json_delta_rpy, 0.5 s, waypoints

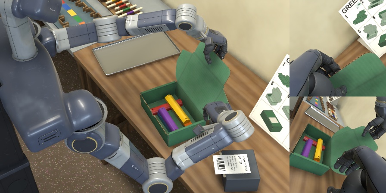R 492 -249 183, 10 24 -97, 36 90 26, 39, tips 15 20 124, 21 74 125, 4 74 126, -13 75 122, -27 77 110. L 664 -52 242, 0 0 -100, -99 15 0, 21, tips 15 -29 124, 21 -64 125, 4 -65 125, -12 -64 122, -27 -66 109. Base. Camera -173 -942 1259, 37 61 -70, 84 -54 -3

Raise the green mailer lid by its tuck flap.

{"right": {"position": {"x": 0.2, "y": -0.2, "z": -0.1}, "rotation": {"roll": -0.1, "pitch": 0.0, "yaw": 0.0}, "thumb": {"thumb_x": 0.1, "thumb_y": -0.2, "thumb_z": 0.0}, "index": {"index_x": 0.0, "index_y": -0.4, "index_z": 0.4}, "middle": {"middle_x": 0.0, "middle_y": 0.2, "middle_z": 0.0}}, "left": {"position": {"x": -0.1, "y": -0.1, "z": -0.1}, "grip": 0.07, "thumb": {"thumb_x": -0.1, "thumb_y": -8.2, "thumb_z": -0.9}, "index": {"index_x": 0.0, "index_y": 5.4, "index_z": -0.7}, "middle": {"middle_x": 0.0, "middle_y": 5.6, "middle_z": -0.3}, "ring": {"ring_x": 0.1, "ring_y": 5.4, "ring_z": 0.0}, "little": {"little_x": 0.0, "little_y": 5.9, "little_z": 0.0}}, "base": {"forward": 0.2, "left": 0.1, "turn_left": 0.0}}
